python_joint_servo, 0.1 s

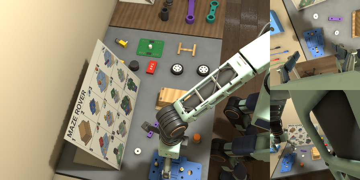R joints -64 30 -12 92 7 59 38, 326 432 142, 0 0 -100, 20 -98 0, 129. Torso joints 305. Base. Camera 218 757 1140, 28 -44 -85, -90 -42 -8
arm.servo_j([-1.125, 0.527, -0.214, 1.602, 0.128, 1.030, 0.668])
arm.gripper.move(0.129)
torso.move(0.305)
base.move(0.000, 0.000, 0.000)

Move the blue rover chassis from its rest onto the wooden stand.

arm.servo_j([-1.123, 0.577, -0.201, 1.639, 0.137, 0.944, 0.667])
arm.gripper.move(0.126)
